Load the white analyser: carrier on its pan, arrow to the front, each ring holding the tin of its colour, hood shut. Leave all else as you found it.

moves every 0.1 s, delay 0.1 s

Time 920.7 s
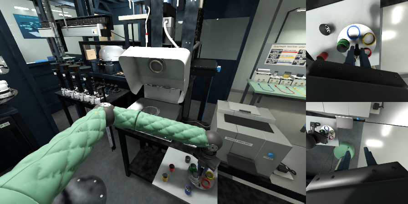C528 R634564323499600500599501488041e698557225 L566654343500600500564500423017e444580366 E502528

L499503499
L499501499500500500524
hold
hold
hold
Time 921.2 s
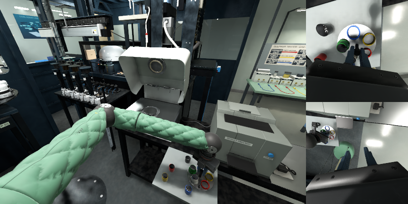C528 R634564323499600500599501488041e698557225 L566656343500600500564500423018e444581366 E502528

hold
hold
L498500499
L497495498
L493490495
L482492486
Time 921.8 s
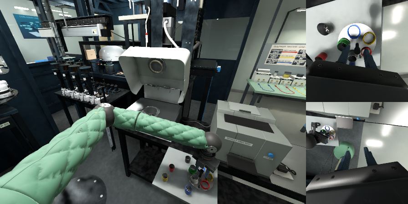C528 R634564323499600500599501488041e698557225 L565654343500600500564500423041e444581366 E502528

L471497477
L463500471
L462500471500500500507e472497499
L469500476e478497499
L480499485
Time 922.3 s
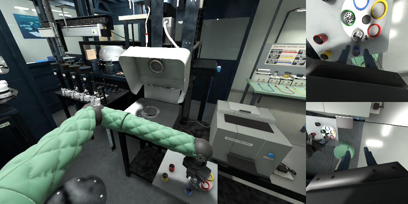C528 R635564323499600500599501488041e699557226 L549653330501600501564500423041e431579365 E502528

L491501492
hold
hold
hold
hold
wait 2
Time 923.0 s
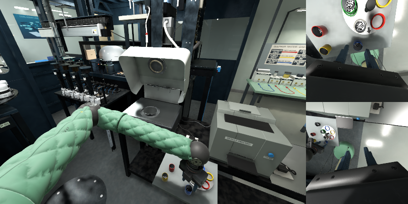C528 R635564323499600500599501488041e698557226 L546653327500600500564500423048e427579365 E502528

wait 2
L499505499
L499511498
L500518497
L500523497
L499521498
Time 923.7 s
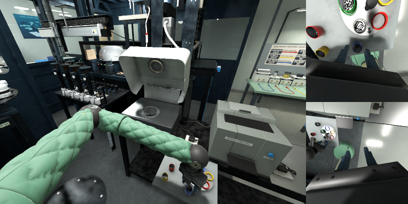C528 R635564323499600500599501488041e698557226 L546658327500600500564500423048e428582365 E502528

L499513499
hold
L499502499
L499501499500500500478
hold
hold
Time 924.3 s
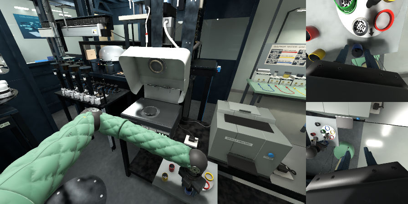C528 R635564323499600500599501488041e698557226 L546663326500600500564500423048e428586364 E502528

hold
hold
hold
L499499500
L499492500
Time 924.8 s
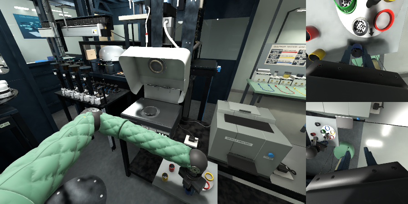C528 R635564323499600500599501488041e698557226 L546663326500600500564500423031e428586364 E502528

L500483499
L501470501e502481503
L503460504e504474504
L511459513e509475504
L520465522e513479504
